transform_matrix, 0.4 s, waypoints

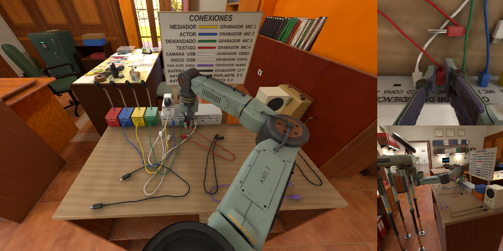R 782 2 47, 10 2 -100, -4 100 1, 14. Base. Head 0 41. Camera 240 0 503, 75 0 -66, 0 -100 0
matrix: -0.994 -0.044 0.096 0.782 -0.042 0.999 0.017 0.002 -0.096 0.013 -0.995 0.047; gripper: 0.014
base: 0.000 0.000 0.000
head: 0.001 0.719

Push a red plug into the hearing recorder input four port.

matrix: -0.993 -0.041 0.110 0.792 -0.039 0.999 0.017 0.002 -0.111 0.013 -0.994 0.046; gripper: 0.009
